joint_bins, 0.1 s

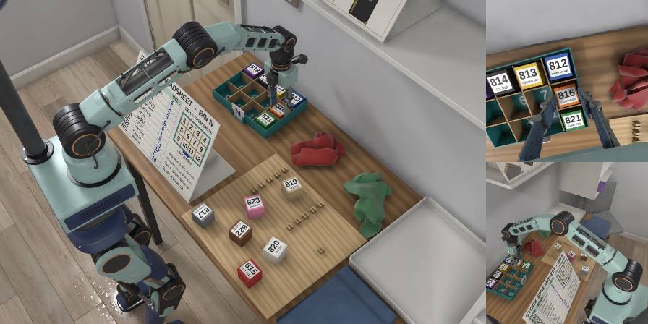R joints 5 66 13 59 -15 56 0, 678 19 873, 0 0 -100, 16 -99 0, 52. Torso joints 430. Base. Camera -92 -991 2251, 31 51 -80, 83 -56 -4

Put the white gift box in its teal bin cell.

129 123 128 130 129 130 128 97 128 128 128 128
